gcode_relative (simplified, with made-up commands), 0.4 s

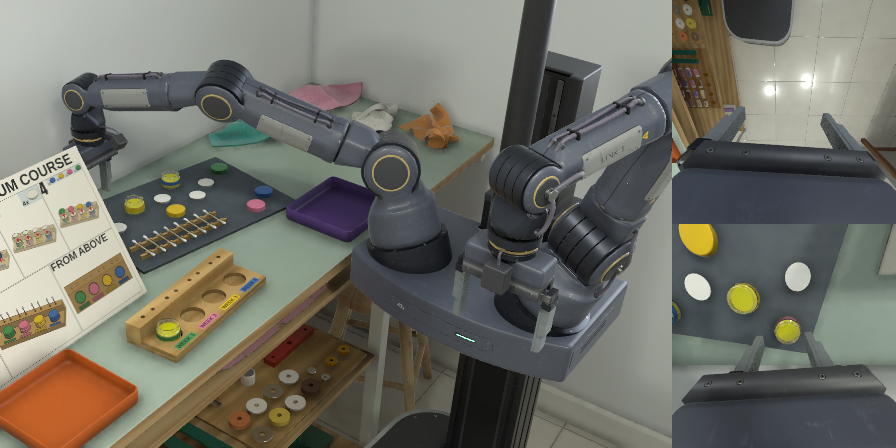R 316 -771 63, 0 0 -100, 99 16 0, 58. L 396 203 264, 0 0 -100, 0 100 0, 110. Base. Camera 1292 570 977, -69 -50 -52, -61 79 5

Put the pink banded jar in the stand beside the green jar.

T1 G91 G1 X4.5 Y1.0 Z-10.9
